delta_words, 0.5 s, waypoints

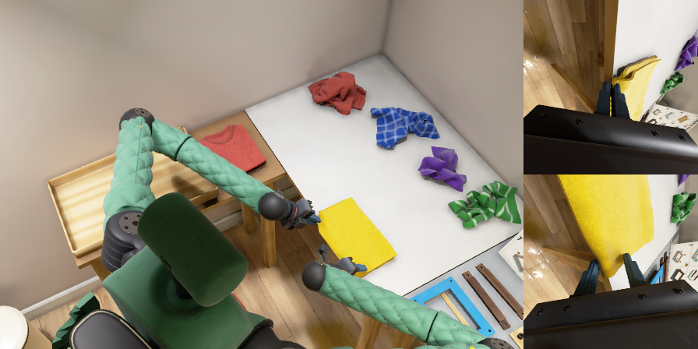R 242 1604 742, 66 67 34, 59 -74 31, 42. L 122 1606 936, 67 72 17, 70 -69 17, 4. Base. Camera 1620, -3 82 57, 100 4 0

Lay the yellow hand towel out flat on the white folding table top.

R right 2 up 14 tipaway 0 L right 1 tipaway 0 close 4 B500500500
